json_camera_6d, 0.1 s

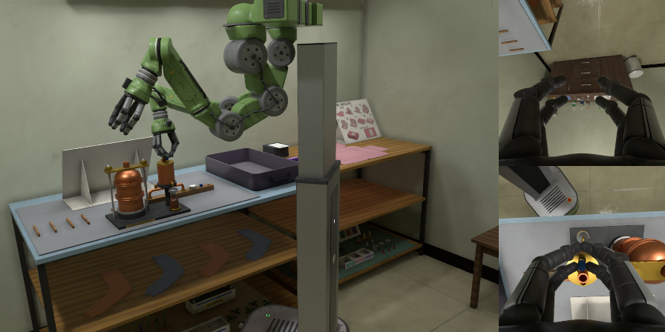R -335 -47 1823, 18 98 7, -83 19 -52, 0, tips 18 -7 146, 18 4 146, -18 12 146, -18 -13 146. L -381 -117 1296, -49 87 -1, 42 22 -88, 45, tips 18 31 146, 18 -31 147, -18 -31 147, -18 31 146. Base. Camera 1454, -4 -96 -26
{"right": {"position": [-0.335, -0.047, 1.823], "rotation": [0.525, -0.037, -0.851, -0.832, 0.188, -0.522], "gripper": 0.000, "thumb": [0.018, -0.007, 0.146], "index": [0.018, 0.004, 0.146], "middle": [-0.018, 0.012, 0.146], "ring": [-0.018, -0.013, 0.146]}, "left": {"position": [-0.381, -0.117, 1.296], "rotation": [0.767, 0.434, 0.473, 0.418, 0.222, -0.881], "gripper": 0.045, "thumb": [0.018, 0.031, 0.146], "index": [0.018, -0.031, 0.147], "middle": [-0.018, -0.031, 0.147], "ring": [-0.018, 0.031, 0.146]}, "base": [0.000, 0.000, 0.000]}

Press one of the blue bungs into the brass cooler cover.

{"right": {"position": [-0.335, -0.046, 1.823], "rotation": [0.525, -0.038, -0.851, -0.832, 0.188, -0.522], "gripper": 0.001, "thumb": [0.018, 0.000, 0.142], "index": [0.018, -0.007, 0.140], "middle": [-0.018, 0.000, 0.141], "ring": [-0.018, -0.001, 0.141]}, "left": {"position": [-0.381, -0.117, 1.296], "rotation": [0.767, 0.434, 0.472, 0.417, 0.221, -0.881], "gripper": 0.046, "thumb": [0.018, 0.032, 0.147], "index": [0.018, -0.031, 0.147], "middle": [-0.018, -0.031, 0.147], "ring": [-0.018, 0.031, 0.147]}, "base": [0.000, 0.000, 0.000]}
